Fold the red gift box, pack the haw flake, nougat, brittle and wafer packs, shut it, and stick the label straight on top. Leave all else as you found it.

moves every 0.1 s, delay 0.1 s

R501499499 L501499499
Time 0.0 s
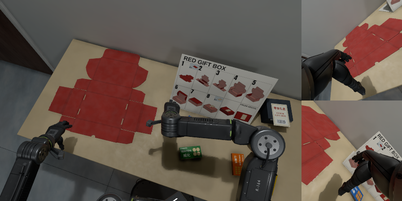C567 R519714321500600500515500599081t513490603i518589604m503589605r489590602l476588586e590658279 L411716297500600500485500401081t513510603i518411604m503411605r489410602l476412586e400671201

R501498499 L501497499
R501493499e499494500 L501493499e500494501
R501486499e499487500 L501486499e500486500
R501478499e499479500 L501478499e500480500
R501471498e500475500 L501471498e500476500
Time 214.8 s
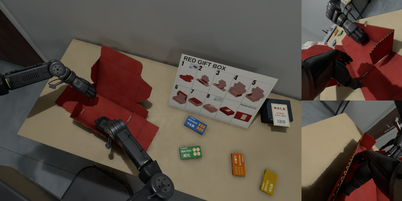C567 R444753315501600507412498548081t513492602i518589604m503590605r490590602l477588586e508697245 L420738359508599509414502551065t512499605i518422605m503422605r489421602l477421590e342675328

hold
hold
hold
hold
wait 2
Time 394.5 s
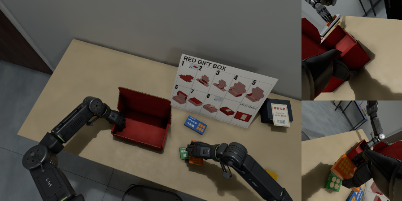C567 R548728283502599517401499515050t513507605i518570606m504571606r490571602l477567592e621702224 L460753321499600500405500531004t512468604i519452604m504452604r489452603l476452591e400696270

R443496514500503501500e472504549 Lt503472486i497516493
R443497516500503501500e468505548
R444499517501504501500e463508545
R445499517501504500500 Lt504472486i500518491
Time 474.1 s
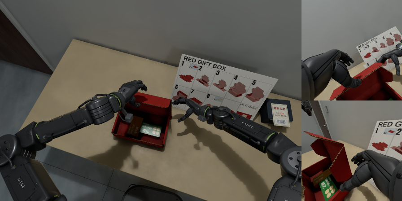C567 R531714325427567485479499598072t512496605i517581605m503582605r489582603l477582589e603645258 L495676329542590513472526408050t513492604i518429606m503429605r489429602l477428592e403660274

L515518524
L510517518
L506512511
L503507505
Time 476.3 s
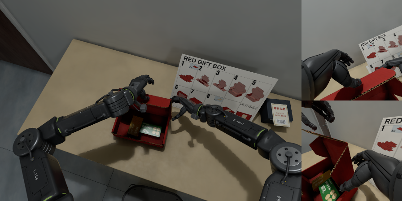C567 R524718329427567484479500598072t512496605i517581605m503582605r489582603l477582589e597649262 L500686338542590515478526406050t513492604i518429606m503429605r489429602l477428592e409666277

R489504503 L500504497
R492503502t501501500 L499502497500501500500
R495501501 L498502493
L498504488
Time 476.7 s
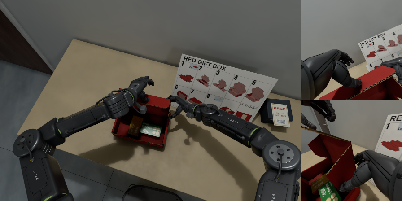C567 R521719330427567484479500598073t512496604i517581605m503582605r489582603l477582589e594650264 L500687337542590515477526406050t513492604i518429606m503429605r489429602l477428592e408666276

L497505484
L497506483
L497506483
Rt501502500 L497507484
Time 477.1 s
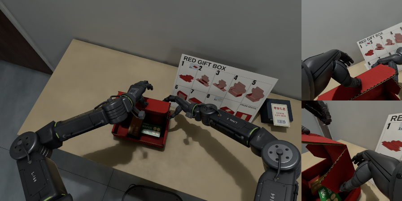C567 R521719330427567484479500598072t512496604i517581605m503582605r489582603l477582589e594650264 L499689332542590515477526406049t513491604i518429606m503429605r489429602l477428592e406667274

L497508484t500502501
L497508484
L497508484
L497509485t500503500
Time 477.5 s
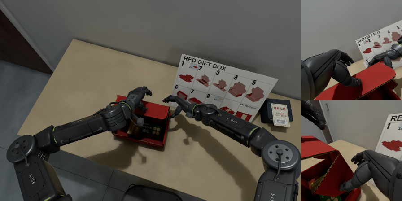C567 R521719330427567484479500598072t513497604i517581605m503582605r489582603l477582589e594650264 L498692327542590515477526406049t513491605i518429606m503429605r489429602l477428592e403668271

L497509485
L497510485
L497510485
L497511486t500503499
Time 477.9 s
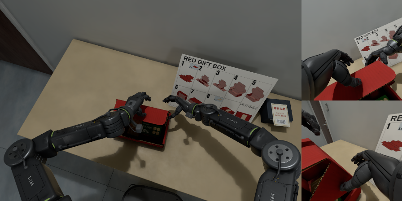C567 R521719330427567484479500598072t513497604i517581605m503582605r489582603l477582589e594650264 L497695322542590515477526406049t513491605i518429606m503429605r489429602l477428592e401669268

Rt501501501 L497511487t499504499
L497511487
L498508491
hold
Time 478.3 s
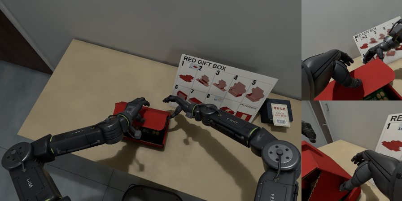C567 R521719330427567484479500598072t512496605i517581605m503582605r489582603l477582589e594650264 L496699318542590515477526406051t513493604i518429606m503429605r489429602l477428592e400671266

hold
hold
hold
Rt501502500 Lt498501501
hold
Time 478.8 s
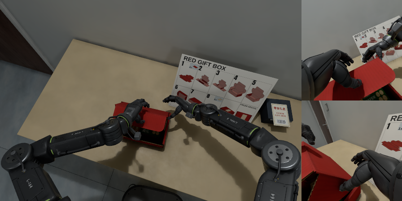C567 R521719330427567484479500598072t513496605i517581605m503582605r489582603l477582589e594650264 L495699318542590514477526406051t513493604i518429606m503429605r489429602l477428592e399671266

R499500499
Rt501502500 Lt498501500
Lt498500500
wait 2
R500503498500499500500 L499503496501500499500
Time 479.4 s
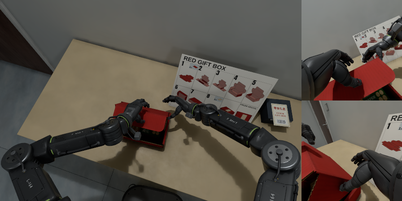C567 R521719330427567484479500598072t512497604i517581605m503582605r489582603l477582589e594651264 L495699318542590514477526406051t513493605i518429606m503429605r489429602l477428592e399671266

R499506497t501503501 L499506492502500499500t498500499
R499509496 L498509490
R499510495500499500500 L498509490502500500500
R499510495 L498509491502500500500
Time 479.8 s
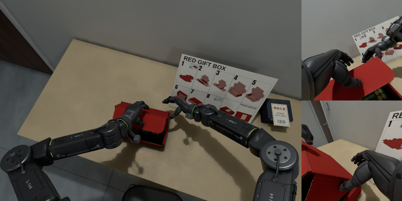C567 R521722329428567483477500597071t513498605i517581605m503582605r489582603l477582589e594652264 L495701315543589516477527407050t512492604i518429606m503429605r489429602l477428592e398672264

R499510496500499500500 L498509491503500500500
R498510496500499500500 L498510491
R499510496t500501500 L498511491502500499500
R499510495500499500500 L498511491502500499500
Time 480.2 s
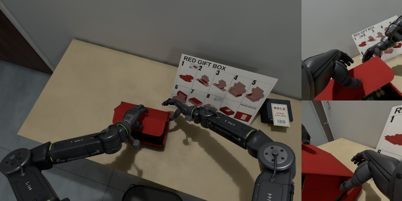C567 R520725328428567482476500597071t513498605i517581605m503582605r489582603l477582589e593655263 L494704313543589518477530407050t513492604i518429606m503429605r489429602l477428592e397673261

R500511495 L498510492503500499500
R504510496500498500500t501500500 L498509493
R509509497t500499500 L499508494502500500500
R513510497501498500500 L499507495502500500500
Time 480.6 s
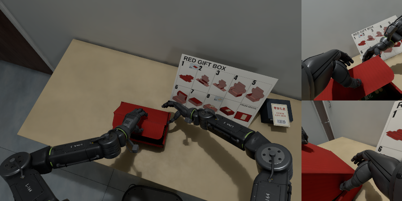C567 R521729327428567481474500597071t513498605i517581605m503582605r489582603l477582589e593658263 L494708310543588520478532408051t513492604i518429606m503429605r489429602l477428592e396675259

R514512498501498500500 L500507495e500501497
R510514498500497500500 L500507495t498500501
R506516499 L500507495502500500500
R503517499500498500500 L499507496503500499500
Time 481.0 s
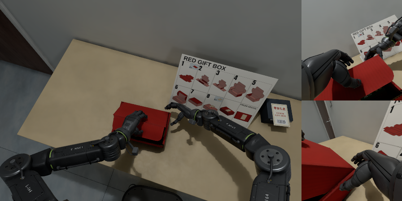C567 R525734326429567479471500596071t513497605i517581605m503582605r489582603l477582589e592661262 L493710309543588521478533408051t512493605i518429606m503429605r489429602l477428592e396675257

R501517499500498500500 L499507496504500499500
R500516497501498500500 L499507496504500499500
R499515496500498500500 L500506496504500499500
R500510496 L500504497t499498499
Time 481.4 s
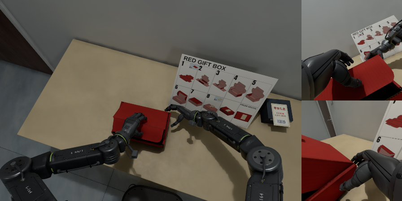C567 R525740326429567477469500595071t513497605i517581605m503582605r489582603l477582589e589666262 L493712308545586525478537410051t512493605i518429606m503429605r489429602l477428592e396677255

hold
L500501499502500500500
hold
L501500500501500500500t499498500
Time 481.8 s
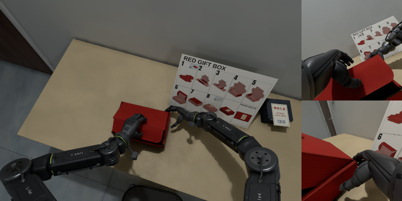C567 R525741325429567477469500595072t513497605i517582605m503582605r489582603l477582589e589667262 L493713308545585526478539411051t513493604i518429606m503429605r489429602l477428592e396677254

hold
L500502499501500500500
R500500499i501499501 L500505498502500499500
L500508497503499499500t499497500
L500509497504499499500
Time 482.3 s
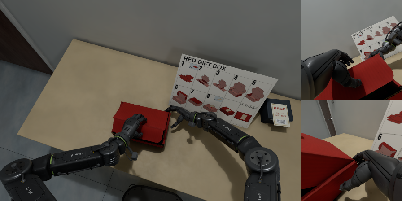C567 R525741325429567477469500595072t513497605i518582605m503582605r489582603l477582589e589667262 L493713307545585527479540411051t513492604i518429606m503429605r489429602l477428592e396678253

Ri500499500 L500510497505500499500
L500510497505500499500
L500510497505500499500
L500509498504500499500
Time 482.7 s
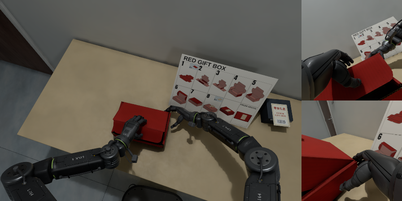C567 R525741325429567477469500595072t513497605i518582605m503582605r489582603l477582589e589667262 L493717307546583532479545413050t513492604i518429606m503429605r489429602l477428592e396681251

L500509498504500499500
Ri499498500 L500509499505500499500
L501509499505500499500
L501509500505500499500
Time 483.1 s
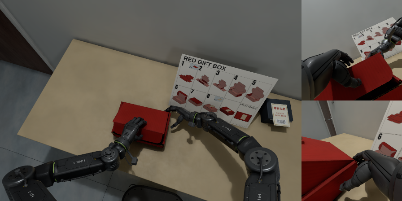C567 R525741325429567477469500595072t513497605i517582605m503582605r489582603l477582589e589667262 L493719306547581536480549415050t513492604i518429606m503429605r489429602l477428592e396683248

L501509500504500499500
L501509500504500499500t499498501
Ri501498501 L501508500504500499500
hold
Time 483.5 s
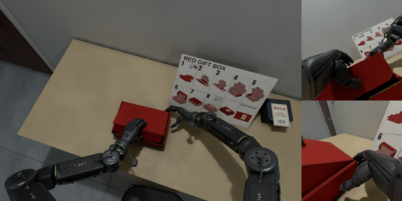C567 R525741325429567477469500595072t513497605i517582605m503582605r489582603l477582589e589667262 L493722306548579539480553417051t513493605i518429606m503429605r489429602l477428592e397685246

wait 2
L501500500t499496500
hold
Ri501496501 Lt499495499
L501500501
Ri501496500 L501499502
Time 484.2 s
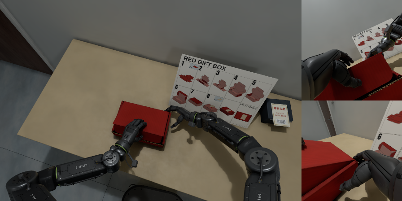C567 R525741325429567477469500595072t513497605i517583605m503582605r489582603l477582589e589667262 L493723306548578540481554418051t512493605i518429606m503429605r489429602l477428592e397686246

R500499498 L502499503
R499499497i501496500 L502499504
L502500504t500496500
Ri501495501 Lt500495500
